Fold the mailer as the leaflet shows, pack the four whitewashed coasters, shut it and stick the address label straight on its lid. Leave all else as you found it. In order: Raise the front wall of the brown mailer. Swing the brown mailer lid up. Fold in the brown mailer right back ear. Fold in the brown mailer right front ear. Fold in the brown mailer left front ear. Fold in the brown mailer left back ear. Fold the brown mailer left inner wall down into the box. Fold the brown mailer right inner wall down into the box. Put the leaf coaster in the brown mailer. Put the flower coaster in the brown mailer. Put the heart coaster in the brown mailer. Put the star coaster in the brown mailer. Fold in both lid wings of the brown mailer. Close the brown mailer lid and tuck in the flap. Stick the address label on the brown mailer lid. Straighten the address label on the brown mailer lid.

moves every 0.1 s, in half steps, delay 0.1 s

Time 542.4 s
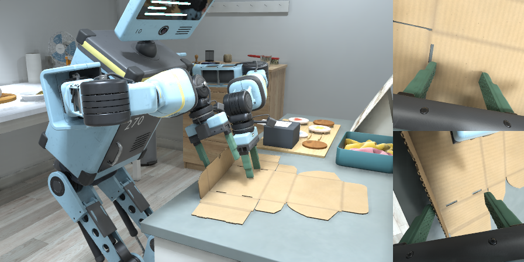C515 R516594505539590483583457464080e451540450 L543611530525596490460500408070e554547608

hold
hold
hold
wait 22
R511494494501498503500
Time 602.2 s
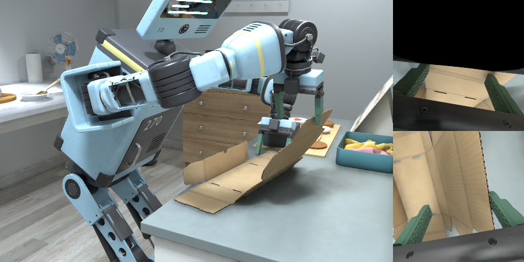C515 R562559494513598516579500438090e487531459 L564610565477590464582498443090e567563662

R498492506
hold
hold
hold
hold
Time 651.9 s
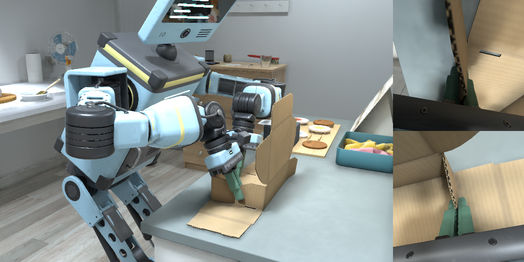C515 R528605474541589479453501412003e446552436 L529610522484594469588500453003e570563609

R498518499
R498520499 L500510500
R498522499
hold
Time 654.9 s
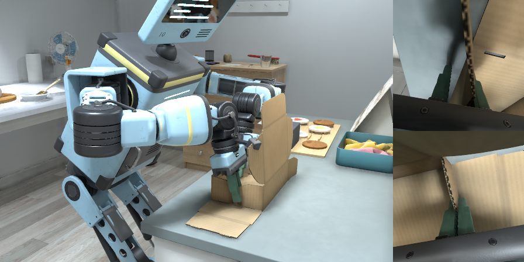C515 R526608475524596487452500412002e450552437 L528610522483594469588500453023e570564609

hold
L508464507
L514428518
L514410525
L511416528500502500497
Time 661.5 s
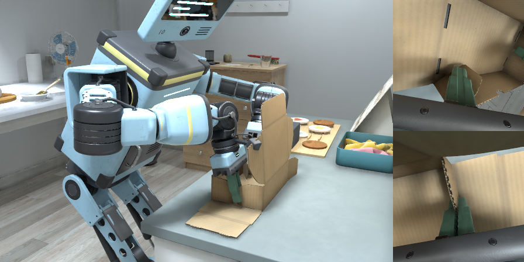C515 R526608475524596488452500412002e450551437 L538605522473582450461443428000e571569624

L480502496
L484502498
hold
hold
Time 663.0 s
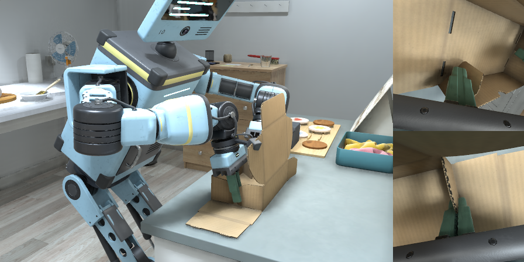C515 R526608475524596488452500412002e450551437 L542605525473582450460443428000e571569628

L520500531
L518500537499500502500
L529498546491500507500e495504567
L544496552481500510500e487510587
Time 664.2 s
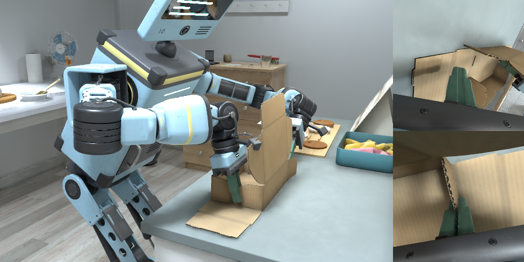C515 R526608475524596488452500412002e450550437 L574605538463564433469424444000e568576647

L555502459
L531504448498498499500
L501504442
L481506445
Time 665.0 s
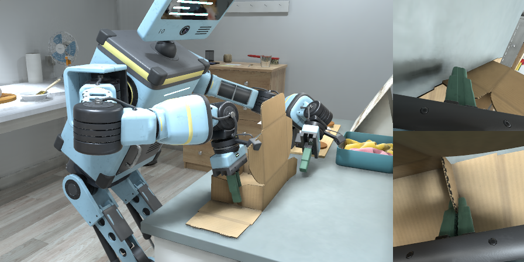C515 R526608475524596488452500412002e450550437 L579606523463562431470422445000e569577631

L481498504499500502500e501496513
L465498508
L469498514
L478500517
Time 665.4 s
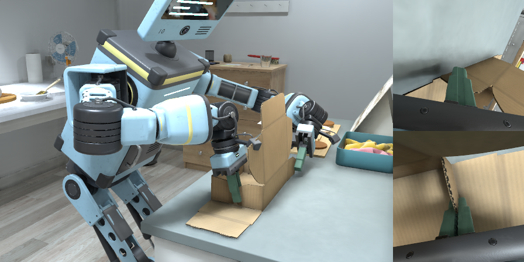C515 R526608475524596488452500412002e450550437 L573605525463562431470422445000e569577635

L483502515
L482502512
L479500509
L476500506
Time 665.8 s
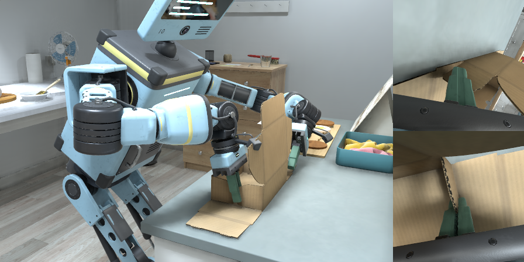C515 R526608475524596488453501412002e450550437 L569605528463562431471422445000e569577639

L474500505500500500500
L473498502501498498500
L473498498503494493500
L472500494504492489500
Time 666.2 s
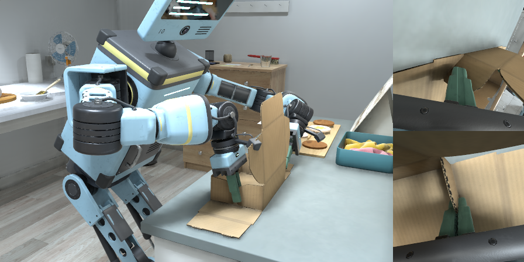C515 R526608475524596488453501412002e450550437 L563605528466564430470423444000e569577642

L474500490505490487500
L477500489505490487500
L477500482503490486500
L478500479503490486500
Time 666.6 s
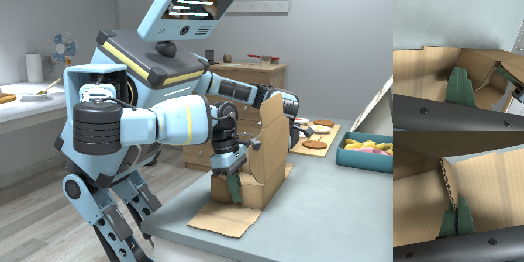C515 R526608475524596488453501412002e450550437 L558605525479569431467428439000e570574640

L482500476505490487500e507482471
L486502475505490487500
L490500475501490487500
L492500476497490490500
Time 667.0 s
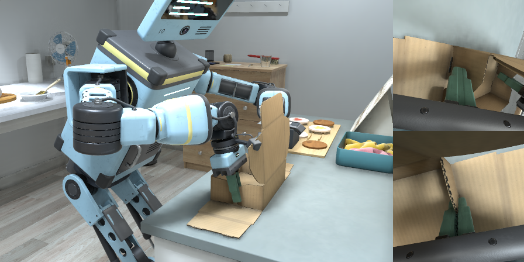C515 R526608475524596488453501412002e450550437 L555605520492572431465433434000e571571634

L494500476495492490500
L496500477495492490500
L499500476495490492500
L503502475495490492500
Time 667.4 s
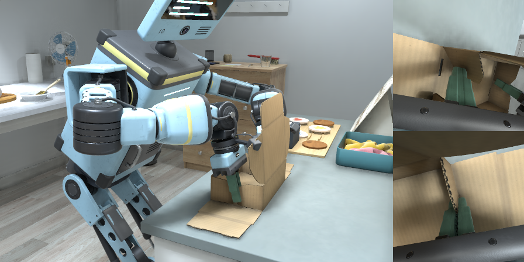C515 R526608475524596488453501412002e450550437 L554605515502570428465434434000e570573630

L507502477495492492500
L508502480496492494500
L510500485496494494500
L510500487498496495500
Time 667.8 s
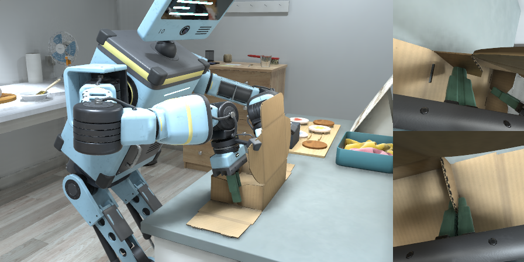C515 R526608475523596488453501412002e450550437 L555605511510567426465433434000e570575626

L508502490499496497500
hold
hold
hold
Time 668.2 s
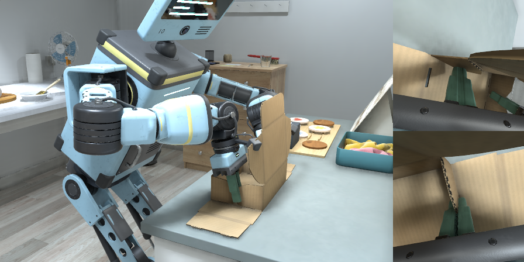C515 R526608475523596488453501412002e450550437 L556605510512566426465433434000e569575625

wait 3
L493502512503506503500
L488502525506510507500
L491502533506512511500
L495502535508514514500e509476531
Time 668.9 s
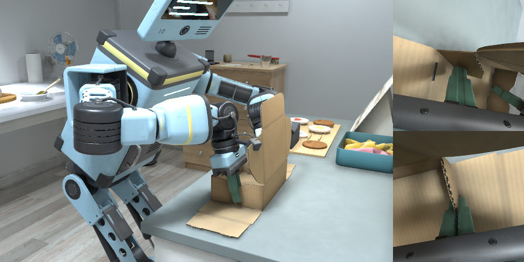C515 R526608475523596488453501412002e450550437 L554606515504569428464434434000e570574629

L503500536509514514500
L508498535508516514500
L512498530502516518500
L515496527498512516500
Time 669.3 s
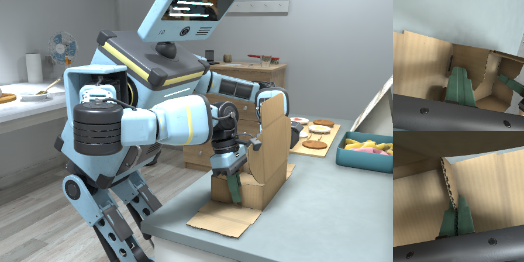C515 R526608475523596488453501412002e450551437 L555605522488572432464432436000e571570637

L512484524498502506500
L507472522500494494500
L505464519501492487500
L507462516501490487500
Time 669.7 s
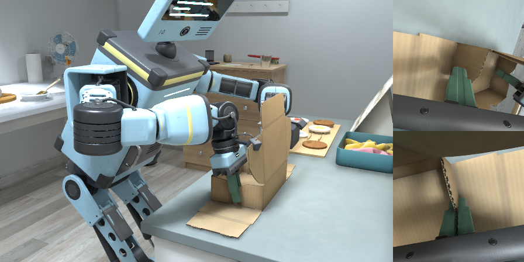C515 R526608475523596488453501412002e450551437 L557600528490571431464433436000e571567642

L503460508504488484500
L500456500507488481500
L497454497508488480500
L496454494508490480500
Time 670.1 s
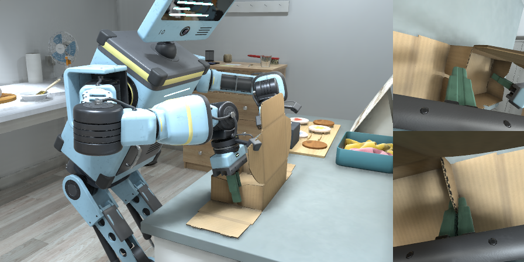C515 R526608475523596488453501412002e450551437 L557590529506574433462440430000e573560639

L492454482509490476500e506450451
L489454468509488471500e502444428
L487450461509488471500
L487448463511488472500
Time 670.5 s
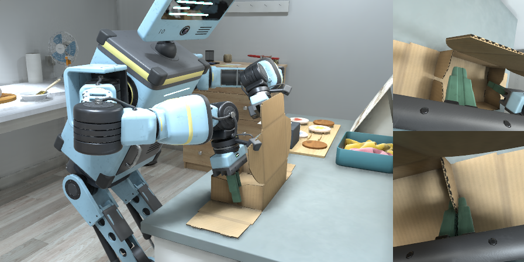C515 R526608475523596488453501412002e450550437 L555580523527575440457453423000e573549625

L486448464512488470500
L488454465509490471500
L493472478505494483500
hold
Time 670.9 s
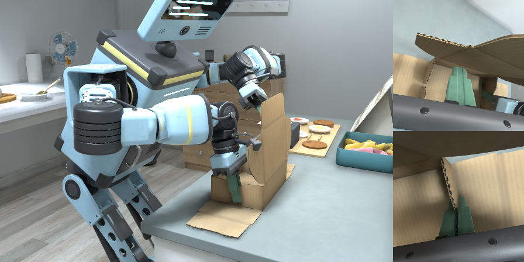C515 R526608475523596488453501412002e450550437 L552570516545572447455467417000e570538611

hold
hold
L508494475
L516488455501500503500
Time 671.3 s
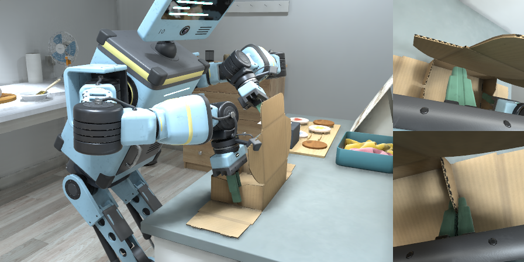C515 R526608475523596488453501412002e450550437 L553570514545572447455467417000e569538609

L522490461
L526496478
L529498486
L532500484
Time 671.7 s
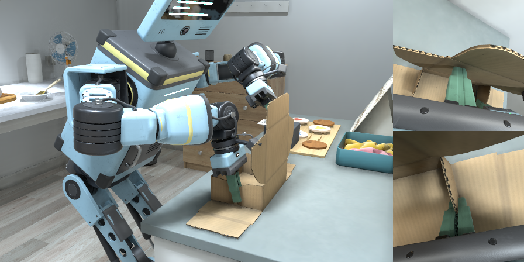C515 R526608475523596488452501412002e450550437 L559568508544573448456467417000e568537606

L533502483
L533504483
L530506484
L527506487
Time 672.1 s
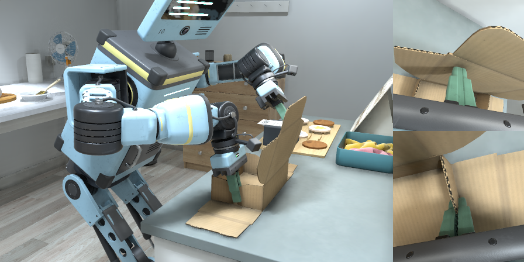C515 R526608475523597488452500412002e450550437 L565569505544573447456467417000e568539605

L521508489
L518508492
hold
hold
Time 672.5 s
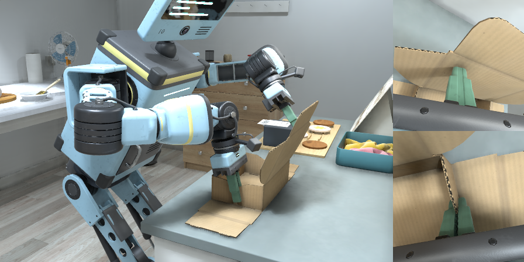C515 R526608475523597488452500412002e450550437 L568570503544573447455467417000e568540605

L504502500
hold
L501502503
L494500515501500503500
L485500526502502507500
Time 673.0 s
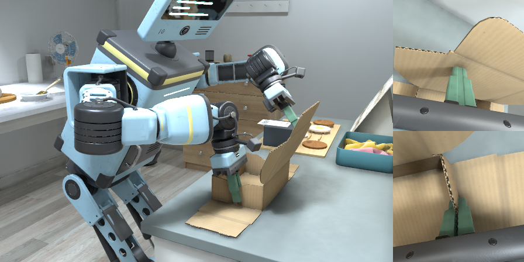C515 R526608475523597488452500412002e450550437 L568570504544573447455467417000e568539606

L481500533501502509500
L479500537501502509500
L484504545504504512500
L490508554504508517500
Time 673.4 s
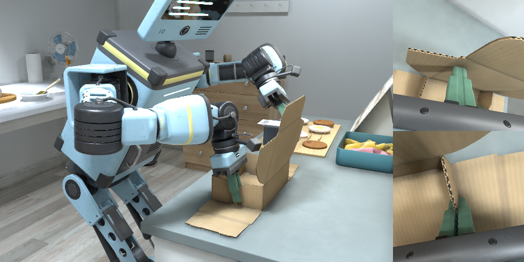C515 R526608475523597488452500412002e450550437 L564569511538576447456464418000e571540613

L495508558503508520500
L499508558505508521500
L500508556505510521500
L499512558505510521500
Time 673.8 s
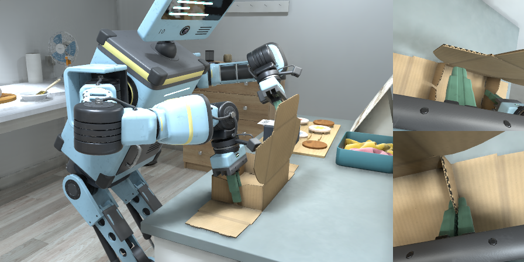C515 R526608475523597488452500412002e450550437 L563571524523582447457460419000e573544627

L501522563505508521500
L507532565504510523500
L512538567502510522500
L512538567503510520500e490526575
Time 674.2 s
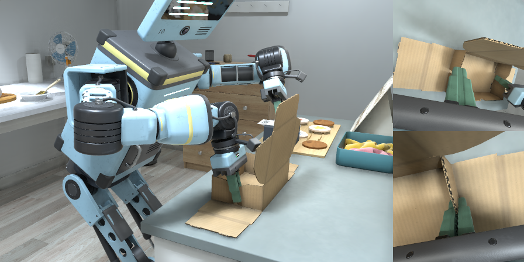C515 R526608475523597488452501412002e450550437 L564576538505586448458455421000e573550642

L512540567505512521500
L512540563505512521500
L511544549504508519500
L512542535502506511500
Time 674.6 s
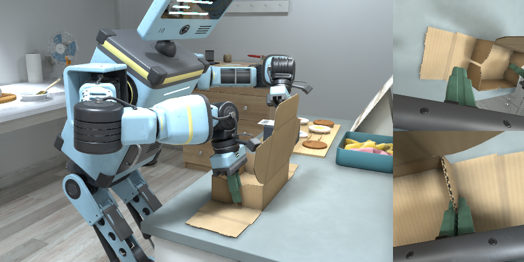C515 R526608475523597488452500412002e450550437 L566585553488586451459450424000e570556656

L513542528503506510500
L513542528503506510500
L514540529503504510500
L511536526501504509500
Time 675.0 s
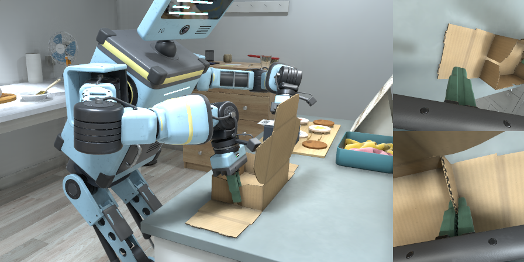C515 R526608475523597488452500412002e450550437 L569594559479586453459448425000e567561661

L506522517
L502508505
hold
hold
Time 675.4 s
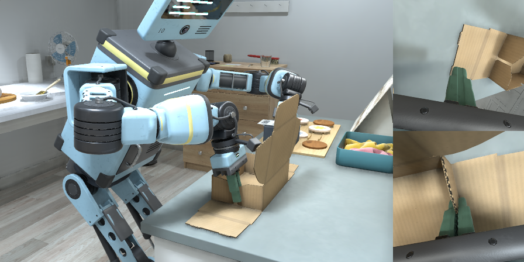C515 R526608475523597488452500412002e450550437 L570598562476585453460447425000e566562663

hold
hold
R498510499504500500500 L500510494502502501500
R498510499508500497500 L500522489502504501500
R496510499508498497500 L501526486502504501500
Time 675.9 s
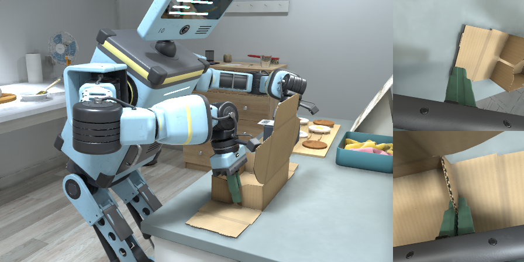C515 R526608475525596490452503412002e448550437 L570600561475585454459448425000e567563661

R496508499508498497500 L503524486500504500500
R496508499510500497500 L500522489
R496510499508500497500 L497522492
R498510499505500498500 L497522490
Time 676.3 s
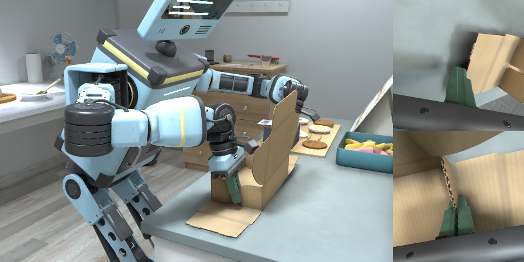C515 R526608475528596496452510413002e445551436 L570605559474585455458448426000e567566659

L498520489
L498514489
L497510490e505498491
L497508492
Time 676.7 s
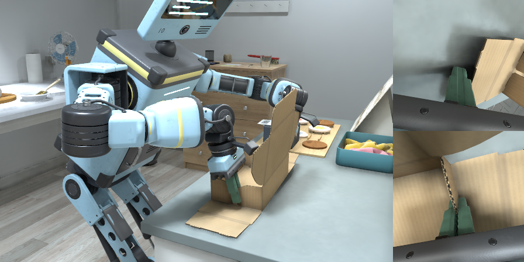C515 R526608475528596496452511413002e444552436 L570609557474585455458448426000e568567657

L497506492
L498502495
hold
hold
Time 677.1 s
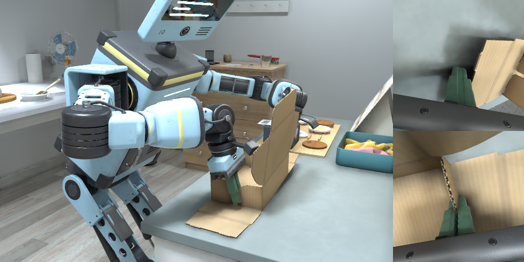C515 R526608475528596496452511413002e444552436 L569609556474585454458448426000e568567656

hold
R498510499497498503500 L497502497
R499510502494498504500 L495502496
R499510502493498506500
R499510502493500506500
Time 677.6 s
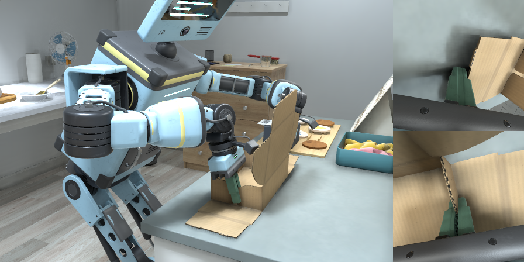C515 R526608475526596493453507412002e447552437 L568610556474585454458448426000e568567656

R499510502493500506500 L499498497
R501510503493500506500
L497492497
R500510500499498502500 L497486497
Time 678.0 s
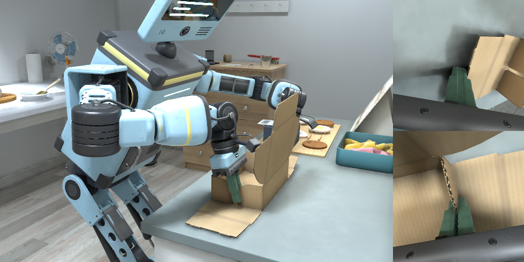C515 R526608475523596488452501412002e450551437 L568609555474585454458448426000e568567656

L496476494
L494470489
L493466484
L494464483
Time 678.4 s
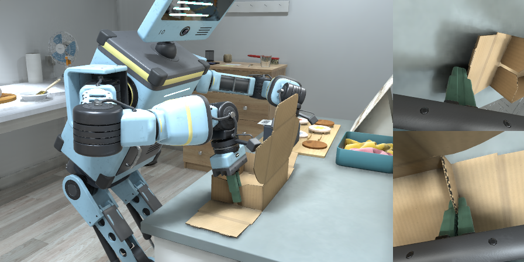C515 R526608475524596488452501412002e450551437 L567603554474585454458448426000e569564654

L493464480
L492462477
L488462476
L485464473
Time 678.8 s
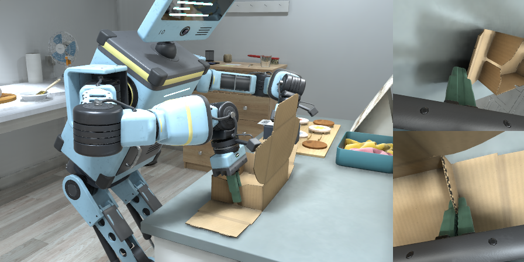C515 R526608475524596488452501412002e450551437 L565595550474585455458448426000e571561649

L484466470
L484470470
L484472470
L484476470e505480470
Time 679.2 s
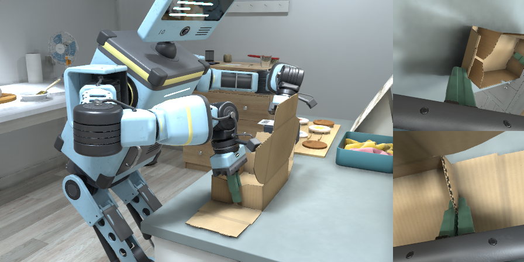C515 R526608475524596488452501412002e450551437 L561588544474585455458448426000e572558643

L483478467
L483480467
L483484467
L483486467
